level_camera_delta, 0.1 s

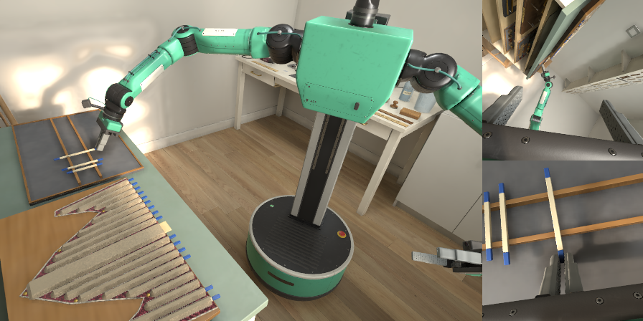R -482 601 886, -40 87 -30, -60 0 80, 7. L 466 501 392, -97 8 21, -19 -82 -54, 110. Base. Camera 628, 5 57 82, 100 -8 0

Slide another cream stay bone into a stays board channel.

R500495499500500500493 L500500500 B500500500
